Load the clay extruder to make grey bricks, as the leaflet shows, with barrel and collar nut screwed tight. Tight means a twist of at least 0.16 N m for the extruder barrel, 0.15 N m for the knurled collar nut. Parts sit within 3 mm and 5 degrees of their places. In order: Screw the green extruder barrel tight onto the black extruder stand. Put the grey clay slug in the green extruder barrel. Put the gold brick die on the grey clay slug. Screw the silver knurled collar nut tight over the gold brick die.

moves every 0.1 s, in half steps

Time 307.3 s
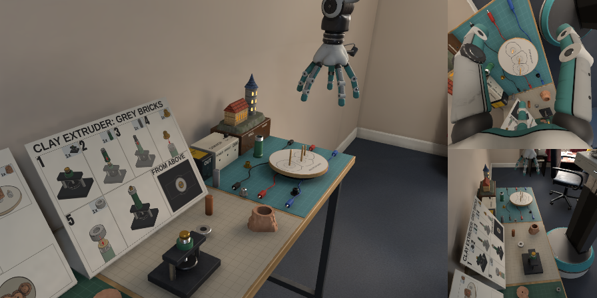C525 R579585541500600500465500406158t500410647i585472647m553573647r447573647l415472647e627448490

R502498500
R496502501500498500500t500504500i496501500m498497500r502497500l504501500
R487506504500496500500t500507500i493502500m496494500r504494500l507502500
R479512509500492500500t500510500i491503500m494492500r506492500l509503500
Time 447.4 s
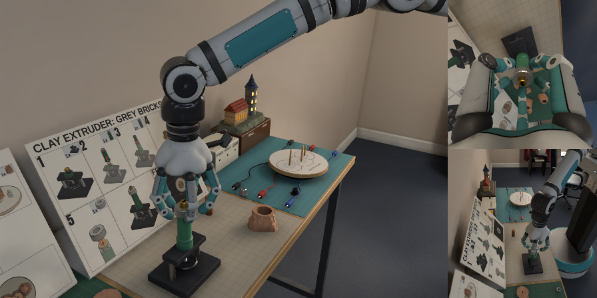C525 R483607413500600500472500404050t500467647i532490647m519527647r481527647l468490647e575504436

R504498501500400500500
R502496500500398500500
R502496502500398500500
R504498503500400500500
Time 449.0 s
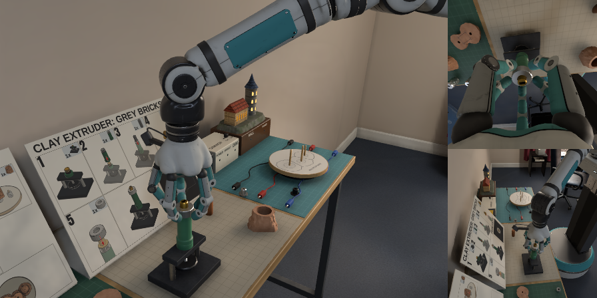C525 R483607413500600500600500495040t500472647i528491647m517523647r483523647l473491647e575504436

Rt500505500i495501500m497495500r504495500l505501500
Rt500505500i495501500m497496500r504495500l505501500
Rt500500499i495502500m496495500r504495500l505502500
Rt500502499i498501499m498498499r502497499l502501499
Rt500507497i492503496m494493495r506492495l508503496
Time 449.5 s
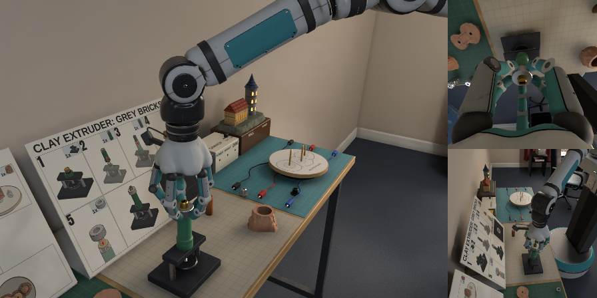C525 R483607413500600500600500495034t500473647i524492648m515520648r485520648l475492648e575504436

Rt500512495i486505492m491488492r509488491l514505492
Rt500514494i483506491m489485491r511485490l518506491
Rt500513494l517505491
Ri484505492
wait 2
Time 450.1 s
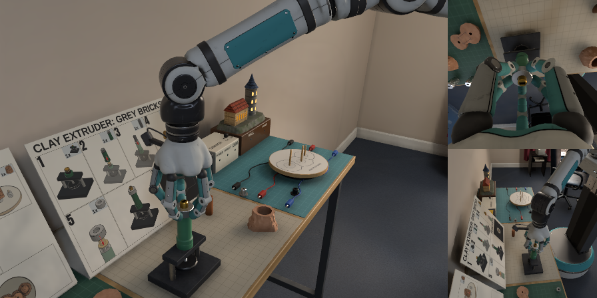C525 R483608413500600500600500495032t500475646i523492646m514519647r486519647l477492646e575504436

R504496501500516500500
R504496501500532500500
R504496501500542500500
R504496501500548502500
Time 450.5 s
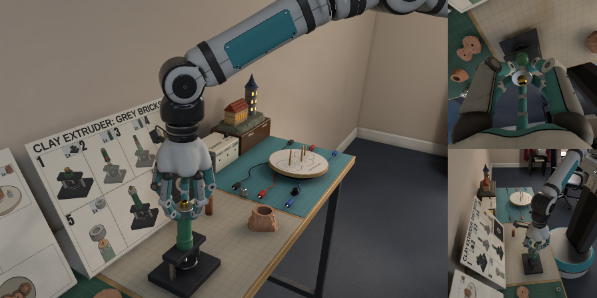C525 R483608413500600500597500474032t500475646i523492646m514519647r486519647l477492646e575504436

R504496503500550502500
R504496503500546500500
R504496503500528500500
hold
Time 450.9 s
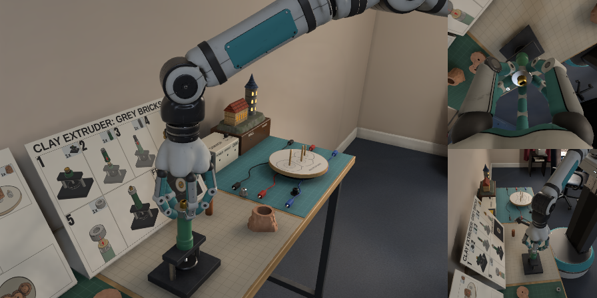C525 R483608413500600500584500446032t500475646i523492646m514519647r486519647l477493646e575504436

hold
R504496501500516500500
R502496500500532500500
R502496500500542500500
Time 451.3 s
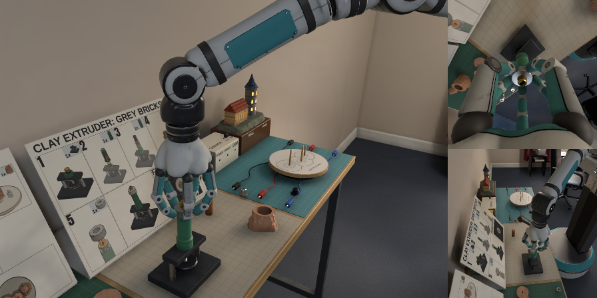C525 R483608413500600500574500433032t500475646i523492646m514519647r486519647l477493646e575504436

R502498502500546500500
R504498503500548500500
R504496503500546500500
R504496503500530500500
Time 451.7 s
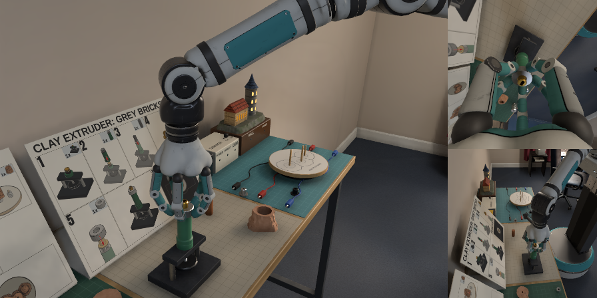C525 R483608413500600500547500412032t500475646i523492646m514519647r486519647l477493646e575505436

hold
hold
R504496503500514502500
R504496503500532502500i485506492m488486491r509484491l517504492
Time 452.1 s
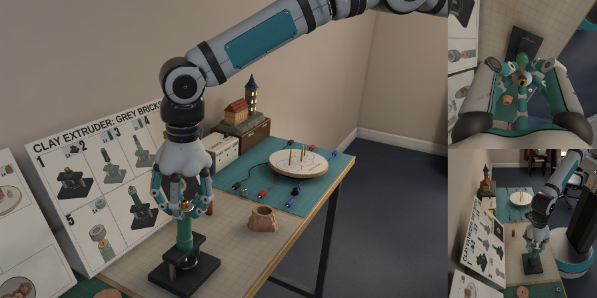C525 R483608413500600500541500409032t500475646i523492646m514519647r486519647l477493646e575504436

R504496503500542500500
R504496503500548500500
R502496502500550500500
R502496502500546500500
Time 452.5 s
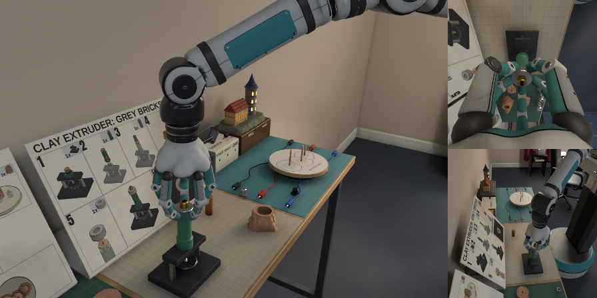C525 R483608413500600500503500400032t500475646i523493646m514519647r485519647l477492646e575505436

R504496503500528500500
hold
hold
R501496504500516500500m490485491r511485491
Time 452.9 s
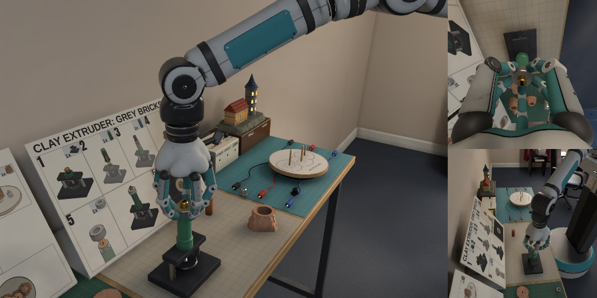C525 R483608413500600500495500400032t500475646i523493646m514519647r485519647l477492646e575505436

R501496504500532500500
R503496505500542502500
R504498503500546502500
R504496503500550500500
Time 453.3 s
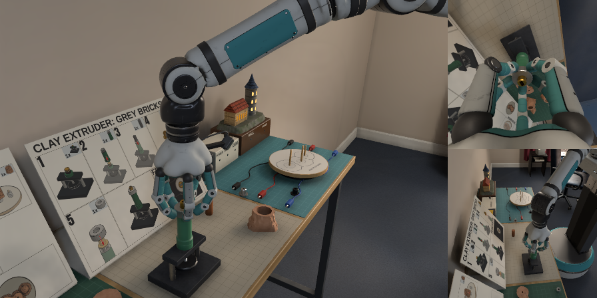C525 R483608413500600500461500408032t500475646i523492646m514519647r486519647l477493646e575504436

R502496502500546500500
R502496502500528500500
R504496503500510500500i484505492m488486491r509484491
hold
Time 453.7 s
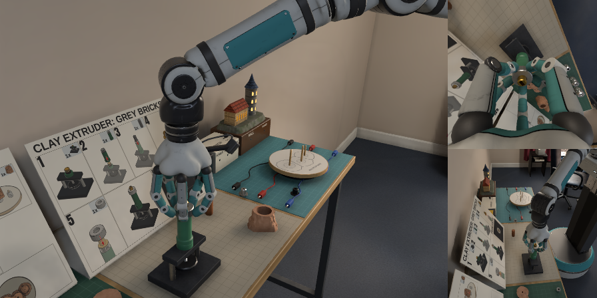C525 R483608413500600500445500416032t500475646i523492646m515518647r487519647l477493646e575505436

hold
R503496505500516500500i485506492m487487490
R503496505500532500500
R503496505500542500500
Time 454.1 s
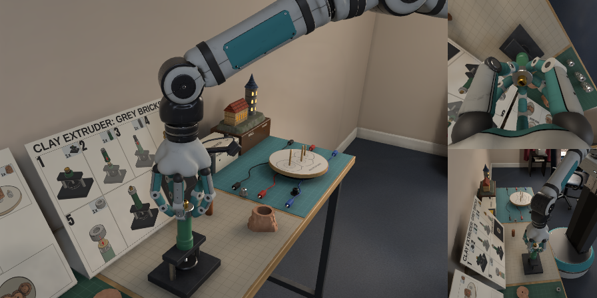C525 R483608413500600500433500426032t500475646i523492646m515518647r487519647l477493646e574505436

R504496503500548502500
R504496503500550502500
R504496503500546500500i485507492m486487491r507483491l517502492
R502496502500530500500
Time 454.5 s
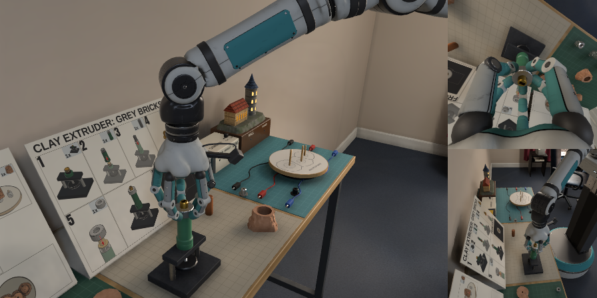C525 R483608413500600500413500450032t500475646i523492646m515518647r487520647l477494646e575505436

hold
hold
Ri485508492m485488491l517500492
hold
hold
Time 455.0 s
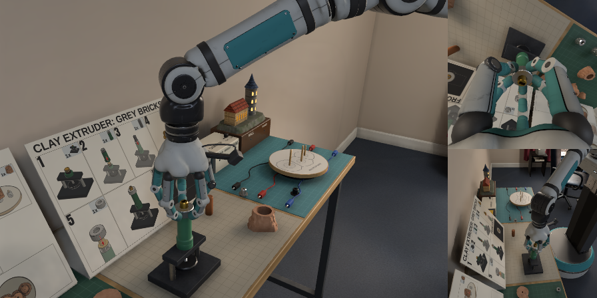C525 R483608413500600500411500454032t500475646i523492646m515518647r487520647l477493646e575505436

hold
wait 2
Ri485508492m484488491r506482491
hold
hold
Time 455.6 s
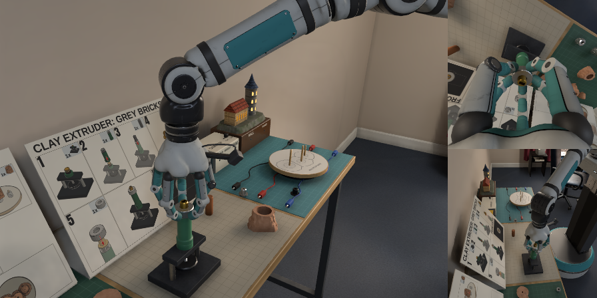C525 R483608413500600500411500454032t500475646i523492646m515518647r487519647l477493646e575505436

hold
hold
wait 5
Ri485508492m484489490r506483491l517500492
hold
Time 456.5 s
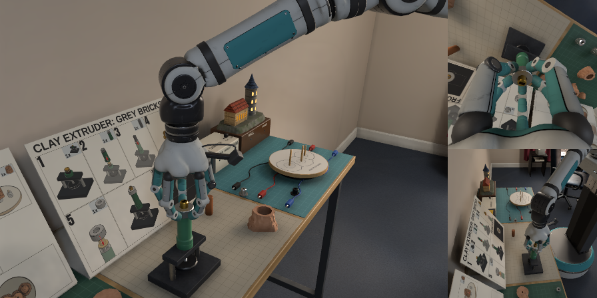C525 R483608413500600500411500454032t500475646i523492646m514519647r486519647l477492646e575505436

hold
hold
hold
hold
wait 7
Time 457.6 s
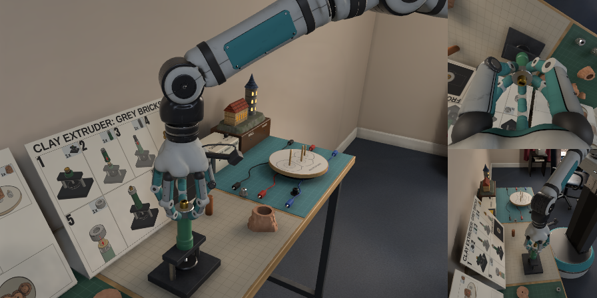C525 R483608413500600500411500454032t500475646i523492646m514519647r486519647l477492646e575505436

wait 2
Rt500507497i492504496m491493495r504490496l510501496
Rt500501500i499500500m499499500r500499500l501500500
Rt500499500i501500500m500501500r500501500l499500500
R504498503m500501500r499500500
Rt500499499i500500499r499500499l500499499
Ri500500499m500501499r499500499l499499499
Rt500496500i504499499m501504499r497503499l496498500
Rt500492500i508498500m505509499r494507500l492498500
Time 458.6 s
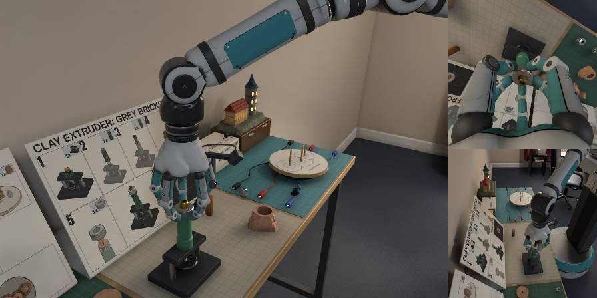C525 R483608413500600500411500454037t500473646i526491646m516521647r485521647l475491646e575505436

Rt500490500i511497500m506510499r493510500l490497500
Rt500489500i511497500m507510500r493510500l489497500
Rt500489500i511496500m507509500r493510500l489496500
Rt500489500i511496500m507509500r493510500l489496500
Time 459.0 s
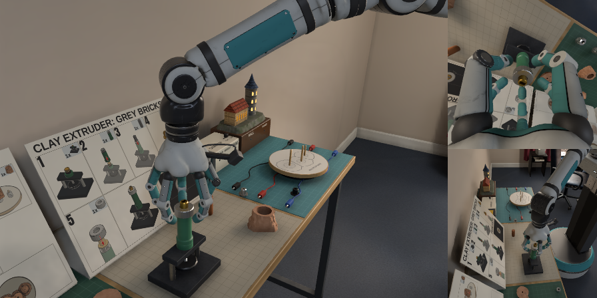C525 R483608413500600500411500454065t500459646i539488646m524533646r476532646l462488646e575505436

Rt500489500i511496500m507509500r493510500l489496500
Rt500489500i511497500m507509500r493509500l488497500
Rt500489500i511497500m507509500r493509500l488497500
Rt500489500i511496500m507510500r493509500l488497500
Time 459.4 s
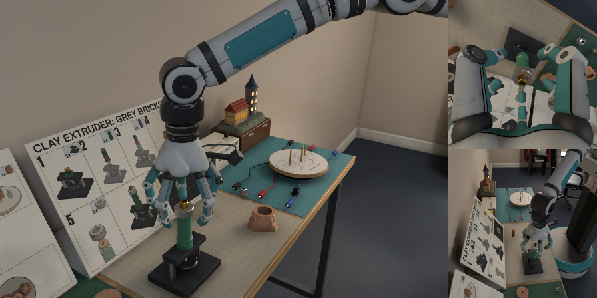C525 R483608413500600500411500454093t500445647i552483646m532543646r468543647l449484646e575505436

Rt500489500i511496500m507510500r493510500l489496500
Rt500489500i511496500m507510500r493510500l489496500
Rt500489500i511497500m506509500r493510500l489496500
Rt500489500i511497500m506509500r494509500l489496500
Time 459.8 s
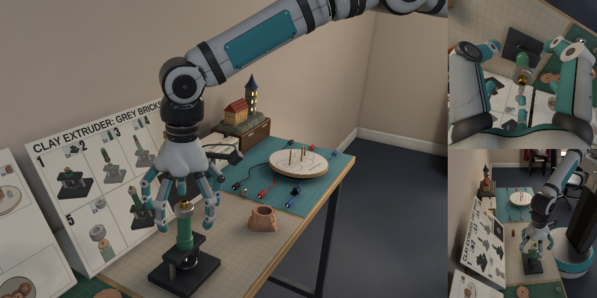C525 R483608413500600500411500454118t500432647i564479646m539554646r460554647l437480647e575505436

Rt500488500i511496500m506509500r494509500l489496500
Rt500489500i511496500m507509500r494509500l489497500
Rt500490500i511496500m507509500r493509500l489497500
Rt500492500i510497500m507509500r493509500l490497500
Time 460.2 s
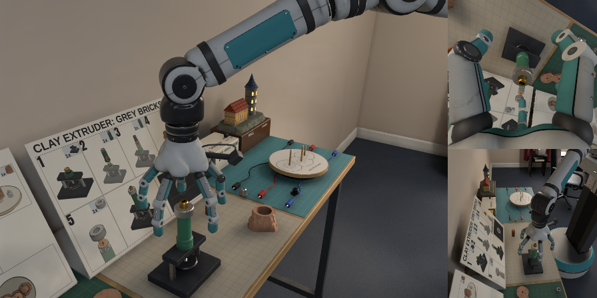C525 R483608413500600500411500454150t500416647i580474647m549567647r451567647l421474647e575505436

Rt500495500
Rt500497500
hold
hold
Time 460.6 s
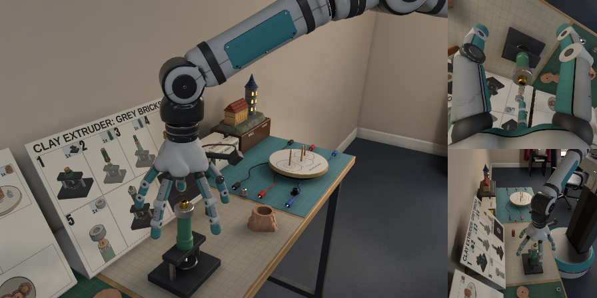C525 R483608413500600500411500454158t500410647i586472647m553573647r447573647l415472647e575505436

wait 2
R504494503
R504490503
R504484503
R502478500
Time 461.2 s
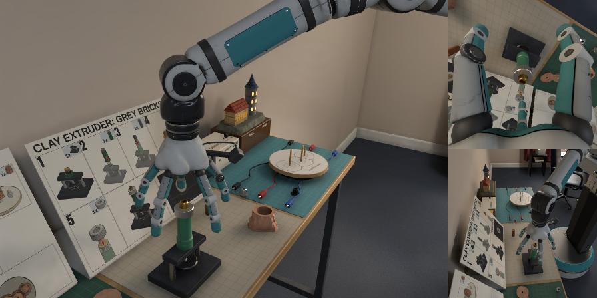C525 R483606413500600500411500454158t500410647i586472647m553573647r447573647l415472647e575503436

R502468500
R502456502
R504444503
R507436505
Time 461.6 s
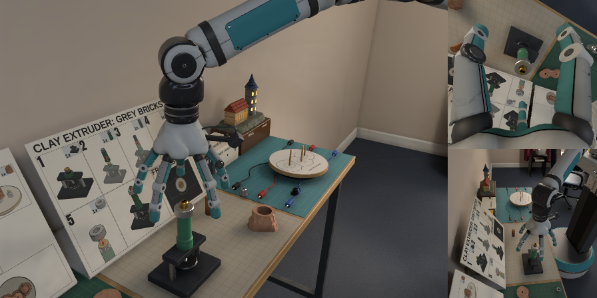C525 R483599413499600500411500454158t500410647i586472647m553573647r447573647l415472647e576498436

R515432508500498500500
R528434516500496500500
R541446524500492498500
R552464532500490498500
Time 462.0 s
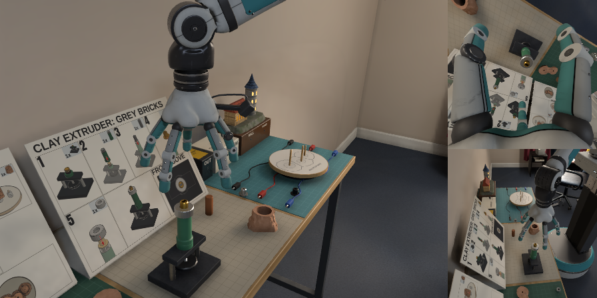C525 R488584416500600500413500451158t500410647i586472647m553573647r447573647l415472647e581484439

R559476537500488500500
R561478537500488500500
R561476537500490498500
R561474537500490498500
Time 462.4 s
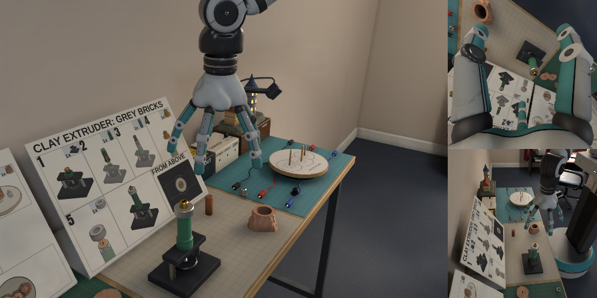C525 R501580424500600500417500444158t500410647i586472647m553573647r447573647l415472647e590470443

R558474534502490500500
R550478529502490500500
R539484524500492498500
R527488520500494498500
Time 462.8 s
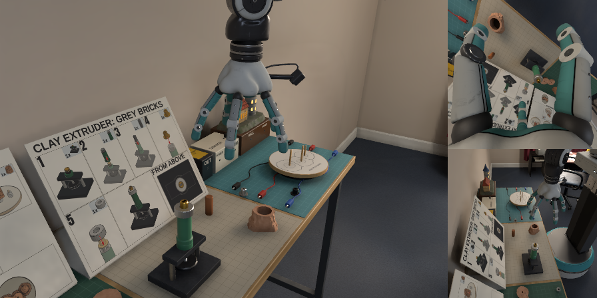C525 R511575430499600500421500438158t500410647i586472647m553573647r447573647l415472647e598460446

R518492513
hold
hold
hold
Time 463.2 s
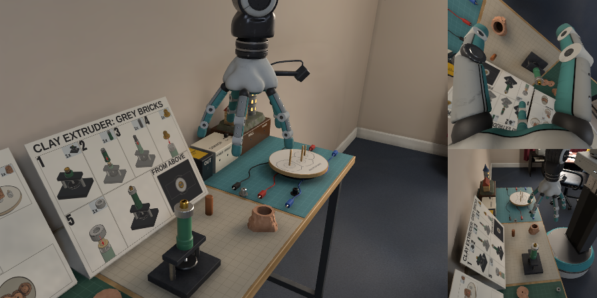C525 R513575432500600501422500437158t500410647i586472647m553573647r447573647l415472647e599459447

R504498503
hold
hold
hold
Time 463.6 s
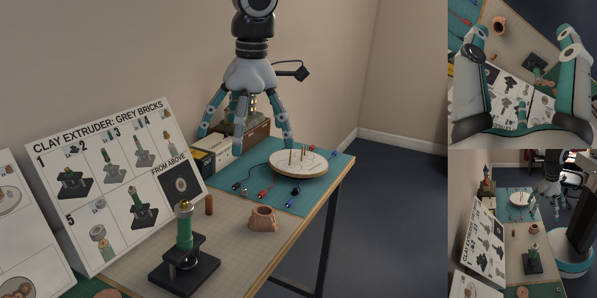C525 R513575432500600501422500437158t500410647i586472647m553573647r447573647l415472647e599459447

hold
hold
hold
hold
